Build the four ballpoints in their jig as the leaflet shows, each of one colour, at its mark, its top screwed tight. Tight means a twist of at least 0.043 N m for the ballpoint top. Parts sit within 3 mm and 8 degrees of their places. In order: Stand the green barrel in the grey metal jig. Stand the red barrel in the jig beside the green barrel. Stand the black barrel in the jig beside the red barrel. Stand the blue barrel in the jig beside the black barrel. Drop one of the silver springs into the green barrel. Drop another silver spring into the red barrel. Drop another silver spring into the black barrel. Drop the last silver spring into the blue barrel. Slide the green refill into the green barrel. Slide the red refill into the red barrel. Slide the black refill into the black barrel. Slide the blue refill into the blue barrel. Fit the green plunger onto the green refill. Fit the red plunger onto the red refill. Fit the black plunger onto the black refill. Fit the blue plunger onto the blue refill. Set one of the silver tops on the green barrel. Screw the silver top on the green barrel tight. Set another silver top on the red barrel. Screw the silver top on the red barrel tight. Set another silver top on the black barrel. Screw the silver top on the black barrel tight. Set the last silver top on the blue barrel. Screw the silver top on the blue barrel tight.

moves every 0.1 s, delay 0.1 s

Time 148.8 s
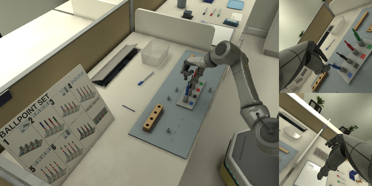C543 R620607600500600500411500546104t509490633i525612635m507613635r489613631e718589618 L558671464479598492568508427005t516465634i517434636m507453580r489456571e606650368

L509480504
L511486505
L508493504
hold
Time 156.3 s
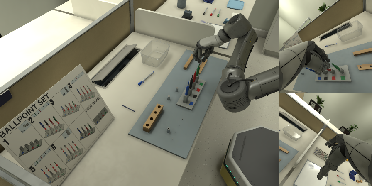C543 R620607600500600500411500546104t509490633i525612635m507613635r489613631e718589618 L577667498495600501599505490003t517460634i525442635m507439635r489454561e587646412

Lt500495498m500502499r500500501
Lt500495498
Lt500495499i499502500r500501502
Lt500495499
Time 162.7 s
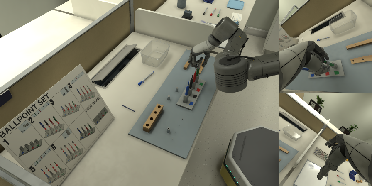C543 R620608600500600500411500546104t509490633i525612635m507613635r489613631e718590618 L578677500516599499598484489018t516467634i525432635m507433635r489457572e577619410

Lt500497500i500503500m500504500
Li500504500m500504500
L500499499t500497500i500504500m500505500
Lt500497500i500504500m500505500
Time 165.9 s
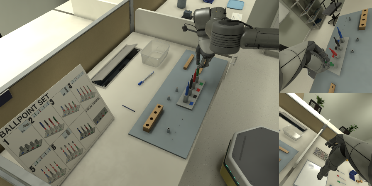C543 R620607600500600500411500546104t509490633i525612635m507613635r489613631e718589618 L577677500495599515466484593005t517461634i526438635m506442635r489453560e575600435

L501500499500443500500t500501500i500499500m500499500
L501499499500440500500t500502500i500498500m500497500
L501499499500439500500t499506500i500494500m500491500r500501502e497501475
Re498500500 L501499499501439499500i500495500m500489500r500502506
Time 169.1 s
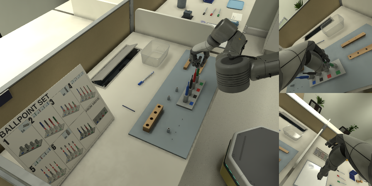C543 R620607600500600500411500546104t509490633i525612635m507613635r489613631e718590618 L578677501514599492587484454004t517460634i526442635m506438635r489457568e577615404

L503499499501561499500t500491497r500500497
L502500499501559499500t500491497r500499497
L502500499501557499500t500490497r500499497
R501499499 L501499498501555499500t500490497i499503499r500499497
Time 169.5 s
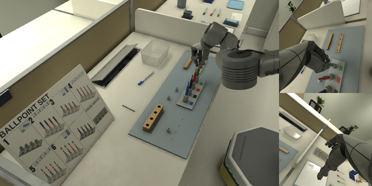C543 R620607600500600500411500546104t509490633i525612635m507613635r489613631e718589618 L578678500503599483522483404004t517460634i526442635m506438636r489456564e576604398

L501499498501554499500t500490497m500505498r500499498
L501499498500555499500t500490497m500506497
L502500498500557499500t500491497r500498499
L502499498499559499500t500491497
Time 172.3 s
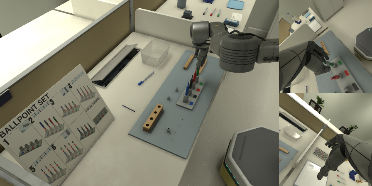C543 R620607600500600500411500546104t509490633i525612635m507613635r489613631e718590618 L577678500493598484462483409021t515468634i526431635m507431635r489457571e575595403

L501500499502444500500
L501500499501442501500
L500499500501440501500
L500499500501440501500
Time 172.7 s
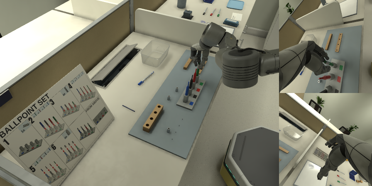C543 R620607600500600500411500546104t509490633i525612635m507613635r489613631e718590618 L578678500507599484538483409021t515468634i526431635m507431635r489457571e577605397

L500499500500440501500
L500499499499440501500e499521537
L500499499499452502500t501497500i500503500m500502500
L500499499499474502500t501495500i500504500m500504500
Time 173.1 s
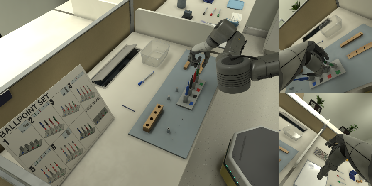C543 R620607600500600500411500546104t509490633i525612635m507613635r489613631e718590618 L578678500516599495593483468021t515468634i526431635m507431635r489457571e577616406

Li500504500
Lt501496500i500505500m500504500
L501499499500500500500t501496500i500505500m500504500
Li500505500m500504500
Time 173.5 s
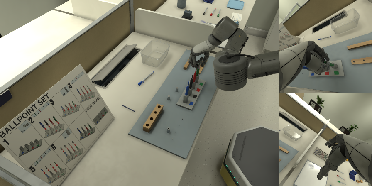C543 R620607600500600500411500546104t509490633i525612635m507613635r489613631e718590618 L578678500516599498598484490011t516463634i526436635m507435635r489457571e577618411

Lt501496500i500505500m500504500
Lt500501500i499500500m500502500
Lt500496498i499502499m500501499
L501500499500512500500t501491497i499504498m500502498r500500497
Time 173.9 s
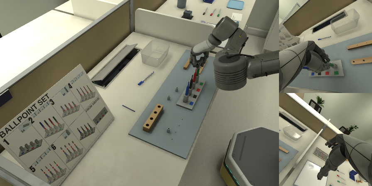C543 R620607600500600500411500546104t509490633i525612635m507613635r489613631e718590618 L578677501516599498598484491006t517461635i526440636m507438635r489457571e577618411

L501500499500535500500t501489496i499505498m500503498
L501499499500553500500t501490497r500500497e500481469
L501499499501560500500t501491498r500500497
L501499499501560500500t500492498r500500497
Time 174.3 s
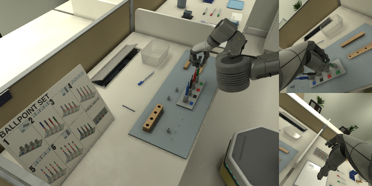C543 R620607600500600500411500546104t509490633i525612635m507613635r489613631e718590618 L578678501514599491586484452005t517460634i526440635m507438635r489457568e577615404

L502500498501560499500t500492497r500499497e499471484
L502499498501559499500t500492497r500499497
L501499498501557499500t500491497r500499497
L501499498501555499500t500491498r500499497
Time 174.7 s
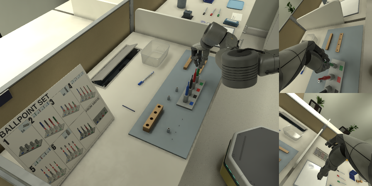C543 R620607600500600500411500546104t509490633i525612635m507613635r489613631e718590618 L578678500504599484530483406005t517460634i525440635m507438634r489456564e576603398

L501499498501554499500t500492498
L501499499501553499500t500492498r500499498
L501499499500555499500t500492497r500499499
L501500498499558499500t500492497
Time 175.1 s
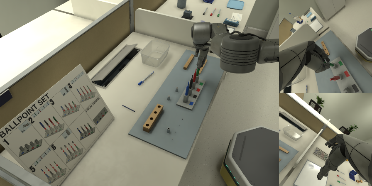C543 R620607600500600500411500546104t509490633i525612635m507613635r489613631e718590618 L578678500492599486456484412005t517460634i525440635m507438635r489455561e575595404

L502500497499560499500t500492497
L501499497499561499500t500492498e499509544
L501499498499561499500t500492498
L500499498498561500500t500492498
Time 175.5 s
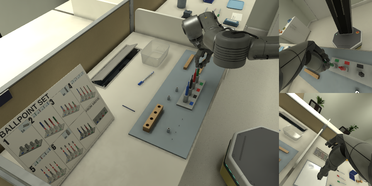C543 R620607600500600500411500546104t509490633i525612635m507613635r489613631e718590618 L578678500485599497405484472005t517460634i525440635m507438634r489454560e574599418

L500499498498560501500t500492497e503500537
Re498500500 L500499498499560501500t500492497
L500499498499561500500t500492497
L499499498499557500500t500494498i499503499m500503499
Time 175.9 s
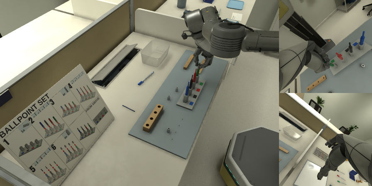C543 R620608600500600500411500546104t509490633i525612635m507613635r489613631e718590618 L577678500488599511423484561005t517460634i525440635m507438635r489454560e575599431

L500500498499537501500t500498500i500501500m500501500
L500500499499512501500t500501500i500499500m500499500
L500500499499480501500
L501500499500455501500t500501500i500499500m500499500e499504493
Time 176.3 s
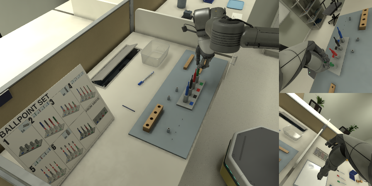C543 R620607600500600500411500546104t509490633i525612635m507613635r489613631e718589618 L577678500495599515465484592006t517461634i526439636m507438635r489454560e575599436

L501499499500442500500t500501500i500499500m500498500
L501499499500440500500t500503500i500497500m500497500e497502478
Re498502500 L501499498501440500500t499505500i500493500m500494500r500501503
L501499499501440500500r500502506
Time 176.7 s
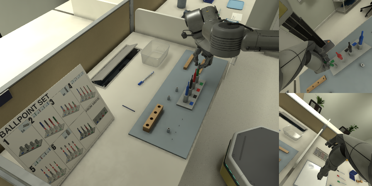C543 R620607600500600500411500546104t509490633i525612635m507613635r489613631e718590618 L577678500487599508418485555009t516462634i526438635m507436635r489454560e575600430

L500498499501439499500m500498500r500503507
L500500499501439499500r500501506e500499461
L500499499501439500500t500501500r500500505
L500499500502440500500m500500501r500500503e502488464
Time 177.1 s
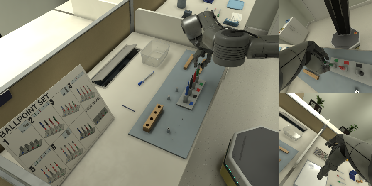C543 R620607600500600500411500546104t509490633i525612635m507613635r489613631e718589618 L577678500485599495405484475019t516467634i526431635m507431635r489457567e574599416

L500499499502443500500
L500498499502446500500r500500501
Re497500500 L501498499502447500500e504511475
L502499499501447501500
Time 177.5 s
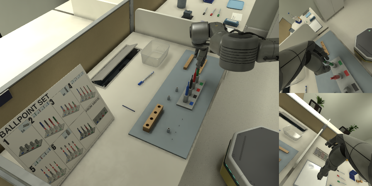C543 R620607600500600500411500546104t509490633i525612635m507613635r489613631e718590618 L577678500494599484463483409020t516467634i526431635m507431636r489457571e575594403

L501500499501445501500
L500500500501442501500
L500500500501440501500
L500499500501440502500
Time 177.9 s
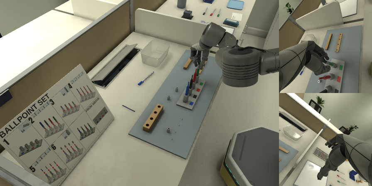C543 R620607600500600500411500546104t509490633i525612635m507613635r489613631e718589618 L578678500507599484538483409020t516467634i526431635m507431636r489456571e576605397

L500499499500440502500
L500499499500440501500e499522536
L500499499499452501500t500497500i500504500m500504500
L500499499499475502500t501496500i500505500m500506500
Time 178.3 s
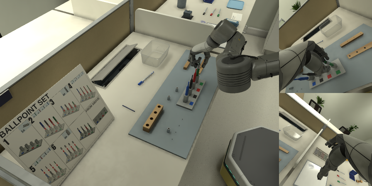C543 R620607600500600500411500546104t509490633i525612635m507613635r489613631e718589618 L578678500516599496593483468020t516467634i526431635m507431636r489456571e577616406

L501499499499492501500i500505500m500506500
L501499498t501496501i500506500m500506500
Li500505500m500506500
Lt501496500i500506500m500506499
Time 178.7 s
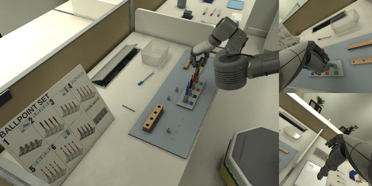C543 R620607600500600500411500546104t509490633i525612635m507613635r489613631e718590618 L578678500516599499598484491009t516463634i526437636m507438636r489456571e577618411

Li500502500m500502499
Lt501492497i499503498m500503498r500500498
Lt501488496i498504498m499505497r500500497
L500500499500512500500t501489496r500500497
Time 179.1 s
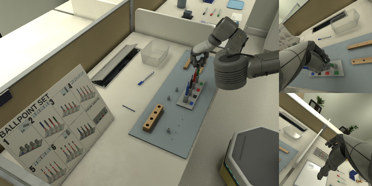C543 R620607600500600500411500546104t509490633i525612635m507613635r489613631e718590618 L578678500516599499598484491006t516463635i526440636m507441636r489456571e577618411

L500500500500533500500t501490497i499505498r500500497
L501499500500550500500t501491497r500500497e500482471
L501499499501556500500t500491497r500500497
L501499499501557500500t500491497r500499497
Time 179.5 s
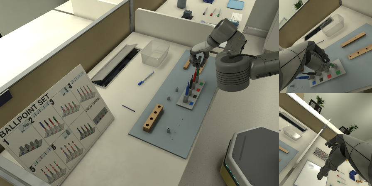C543 R620608600500600500411500546104t509490633i525612635m507613635r489613631e718589618 L578678501514599493591484463004t517460634i526440636m506441635r489456567e576614405

L501499500501557499500t500491497r500499497e500475483
L501499500501557499500t500491497r500499497
L502499499502556499500t500491497r500499497
L502499499502554499500t500491497
